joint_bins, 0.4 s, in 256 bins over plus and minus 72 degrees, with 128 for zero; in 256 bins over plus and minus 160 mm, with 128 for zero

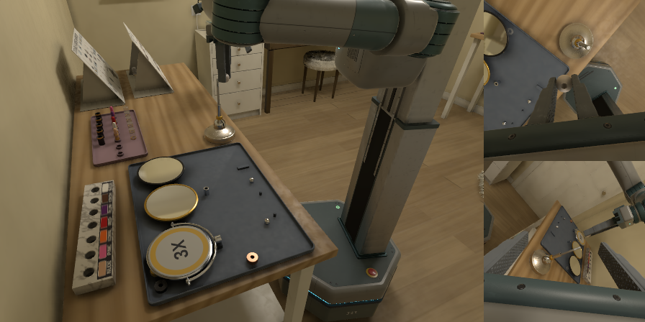R joints 74 86 -82 107 -22 73 -143, 435 -334 307, -10 94 -34, 61 32 72, 128. L joints 96 12 -87 105 -83 92 65, 512 -39 263, -1 0 -100, -47 -88 0, 27. Torso joints 744. Base. Camera 561 920 614, -9 -81 -58, -99 11 0

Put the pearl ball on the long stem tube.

128 128 128 128 128 128 128 255 127 117 127 113 126 128 120 1 128 128 128 128
